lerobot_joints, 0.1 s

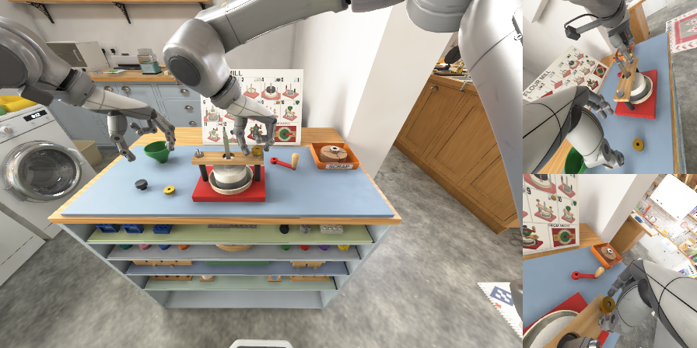R joints 133 26 -108 81 -67 100 -45, 537 22 145, 1 0 -100, 36 -93 1, 23, tips 14 24 134, 16 78 136, 6 47 78, -11 44 70. L joints 132 98 -111 131 116 -51 5, 505 281 156, 0 0 -100, -67 74 0, 70, tips 12 -8 134, 26 -93 136, 7 -94 135, -11 -43 71. Torso joints 553. Camera 140 4 383, 77 1 -63, 2 -100 0
{"right_j1.pos": 133.0, "right_j2.pos": 26.4, "right_j3.pos": -107.5, "right_j4.pos": 81.4, "right_j5.pos": -66.5, "right_j6.pos": 99.8, "right_j7.pos": -45.3, "right_grip.pos": 22, "right_thumb_x.pos": 14.2, "right_thumb_y.pos": 23.8, "right_thumb_z.pos": 133.7, "right_index_x.pos": 16.2, "right_index_y.pos": 78.4, "right_index_z.pos": 135.6, "right_middle_x.pos": 6.5, "right_middle_y.pos": 47.1, "right_middle_z.pos": 77.7, "right_ring_x.pos": -10.7, "right_ring_y.pos": 43.5, "right_ring_z.pos": 70.0, "left_j1.pos": 132.1, "left_j2.pos": 98.1, "left_j3.pos": -111.1, "left_j4.pos": 130.9, "left_j5.pos": 115.7, "left_j6.pos": -50.9, "left_j7.pos": 5.1, "left_grip.pos": 67, "left_thumb_x.pos": 11.5, "left_thumb_y.pos": -7.6, "left_thumb_z.pos": 133.9, "left_index_x.pos": 25.7, "left_index_y.pos": -93.3, "left_index_z.pos": 135.7, "left_middle_x.pos": 6.7, "left_middle_y.pos": -94.2, "left_middle_z.pos": 135.0, "left_ring_x.pos": -10.7, "left_ring_y.pos": -43.2, "left_ring_z.pos": 70.9, "t1.pos": 553.5}

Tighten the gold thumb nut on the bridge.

{"right_j1.pos": 133.3, "right_j2.pos": 29.7, "right_j3.pos": -105.1, "right_j4.pos": 87.5, "right_j5.pos": -72.5, "right_j6.pos": 94.3, "right_j7.pos": -54.2, "right_grip.pos": 22, "right_thumb_x.pos": 14.1, "right_thumb_y.pos": 23.6, "right_thumb_z.pos": 133.8, "right_index_x.pos": 16.1, "right_index_y.pos": 77.4, "right_index_z.pos": 135.5, "right_middle_x.pos": 6.6, "right_middle_y.pos": 47.2, "right_middle_z.pos": 79.4, "right_ring_x.pos": -10.7, "right_ring_y.pos": 43.6, "right_ring_z.pos": 70.3, "left_j1.pos": 132.1, "left_j2.pos": 98.1, "left_j3.pos": -111.1, "left_j4.pos": 131.0, "left_j5.pos": 115.7, "left_j6.pos": -50.9, "left_j7.pos": 5.2, "left_grip.pos": 67, "left_thumb_x.pos": 12.0, "left_thumb_y.pos": -8.2, "left_thumb_z.pos": 134.0, "left_index_x.pos": 25.7, "left_index_y.pos": -93.4, "left_index_z.pos": 135.7, "left_middle_x.pos": 6.7, "left_middle_y.pos": -94.3, "left_middle_z.pos": 135.0, "left_ring_x.pos": -10.7, "left_ring_y.pos": -43.2, "left_ring_z.pos": 71.0, "t1.pos": 553.5}
